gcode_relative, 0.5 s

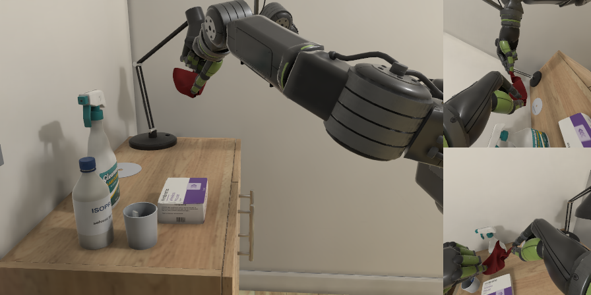R 601 -225 317, 47 61 -64, 86 -49 17, 0, tips 14 41 124, 16 52 126, 7 45 63, -10 43 56, -22 42 51. L 592 -121 278, 43 -34 -84, -7 91 -41, 0, tips 14 -38 125, 16 -54 126, 6 -45 63, -10 -43 56, -22 -42 51. Camera 484 678 405, 6 -95 -32, -100 -7 0

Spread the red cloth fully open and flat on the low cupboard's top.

T2 G91 G1 X0.0 Y0.0 Z0.0 A0.0 B0.0 C0.0 S21.8
T2 M100 (thumb) -0.9 21.7 1.4
T2 M100 (index) -2.0 -23.6 1.6
T2 M100 (middle) 0.1 0.9 7.2
T2 M100 (ring) 0.1 0.5 7.5
T2 M100 (little) -0.1 1.3 6.4
